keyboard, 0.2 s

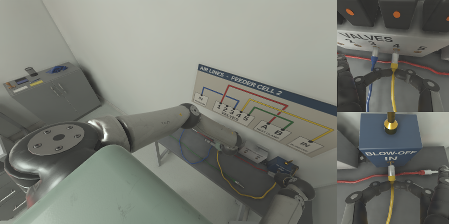R 641 767 177, 40 84 38, 79 -11 -60, 3, tips 0 -12 128, 23 96 135, 0 8 130, -23 97 134. L 366 767 385, 23 83 50, 83 11 -55, 2, tips 0 12 129, 23 -98 133, 0 -8 130, -23 -100 131. Base. Camera 805, 0 74 67, 100 0 0

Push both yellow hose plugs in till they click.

R> d5 f1 w6 x3 thumb 0 2 -1 index 0 -1 1 middle 0 -2 0 ring 0 -3 2 L> d6 w7 x2 middle 0 2 -1 ring 0 1 1
